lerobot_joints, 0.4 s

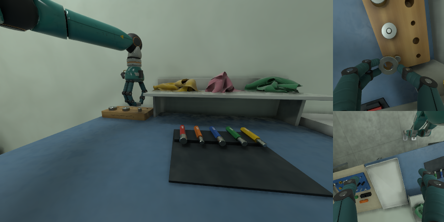R joints 145 21 78 88 53 115 -3, 332 -464 1254, 0 0 -100, 0 100 0, 126, tips 0 -75 146, 12 74 147, -12 74 147. L joints 101 71 -78 72 -81 88 14, 587 363 935, -1 0 -100, 99 -16 -1, 34, tips 0 27 145, 12 -26 147, -12 -22 146. Torso joints 432. Base. Head 24 14. Camera 188 38 1018, 88 40 -25, 41 -91 0
{"right_j1.pos": 145.2, "right_j2.pos": 20.9, "right_j3.pos": 78.1, "right_j4.pos": 87.8, "right_j5.pos": 52.8, "right_j6.pos": 114.8, "right_j7.pos": -2.8, "right_grip.pos": 100, "right_thumb_x.pos": 0.0, "right_thumb_y.pos": -74.9, "right_thumb_z.pos": 145.6, "right_index_x.pos": 11.5, "right_index_y.pos": 73.6, "right_index_z.pos": 146.7, "right_middle_x.pos": -11.5, "right_middle_y.pos": 73.6, "right_middle_z.pos": 146.7, "left_j1.pos": 100.8, "left_j2.pos": 70.9, "left_j3.pos": -77.7, "left_j4.pos": 71.6, "left_j5.pos": -81.0, "left_j6.pos": 87.8, "left_j7.pos": 13.9, "left_grip.pos": 27, "left_thumb_x.pos": 0.0, "left_thumb_y.pos": 26.7, "left_thumb_z.pos": 145.0, "left_index_x.pos": 11.5, "left_index_y.pos": -26.0, "left_index_z.pos": 146.7, "left_middle_x.pos": -11.5, "left_middle_y.pos": -22.5, "left_middle_z.pos": 146.1, "t1.pos": 432.0, "forward.pos": 0.0, "left.pos": 0.0, "turn_left.pos": 0.0, "pan.pos": 24.1, "tilt.pos": 14.2}

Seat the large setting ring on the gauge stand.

{"right_j1.pos": 145.4, "right_j2.pos": 20.9, "right_j3.pos": 78.1, "right_j4.pos": 87.7, "right_j5.pos": 52.7, "right_j6.pos": 114.9, "right_j7.pos": -2.8, "right_grip.pos": 100, "right_thumb_x.pos": 0.0, "right_thumb_y.pos": -74.9, "right_thumb_z.pos": 145.6, "right_index_x.pos": 11.5, "right_index_y.pos": 73.6, "right_index_z.pos": 146.8, "right_middle_x.pos": -11.5, "right_middle_y.pos": 73.6, "right_middle_z.pos": 146.8, "left_j1.pos": 100.1, "left_j2.pos": 66.6, "left_j3.pos": -78.1, "left_j4.pos": 64.4, "left_j5.pos": -82.2, "left_j6.pos": 86.6, "left_j7.pos": 12.2, "left_grip.pos": 15, "left_thumb_x.pos": 0.0, "left_thumb_y.pos": 5.8, "left_thumb_z.pos": 137.7, "left_index_x.pos": 11.5, "left_index_y.pos": -7.6, "left_index_z.pos": 141.2, "left_middle_x.pos": -11.5, "left_middle_y.pos": -8.2, "left_middle_z.pos": 141.9, "t1.pos": 432.0, "forward.pos": 0.1, "left.pos": 0.0, "turn_left.pos": 0.0, "pan.pos": 24.1, "tilt.pos": 14.2}
